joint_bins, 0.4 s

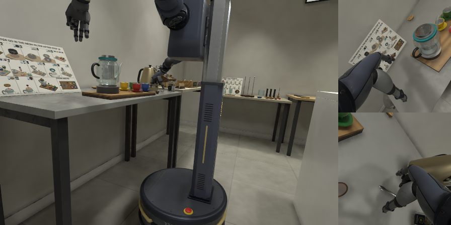R joints 53 84 -96 137 11 -64 80, 361 -347 844, -2 -19 -98, 100 -7 0, 67, tips 15 -9 124, 15 103 125, 6 43 74, -10 40 66, -21 39 59. L joints 62 103 -55 124 104 -56 -8, 400 380 1071, 0 0 -100, -87 50 0, 96, tips 15 12 123, 24 -106 124, 7 -106 126, -10 -40 66, -21 -39 60. Torso joints 711. Base. Camera -228 1029 931, 32 -93 -19, -94 -34 7

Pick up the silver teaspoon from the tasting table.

127 127 128 127 127 128 129 118 128 139 124 128 115 123 128 128 128 128 128 128 128 128 128 128 128 128 128 128 128 128 255 128 128 128 128 128 128 128 128 128 128 128 128 128 128 128 128 128 128 128
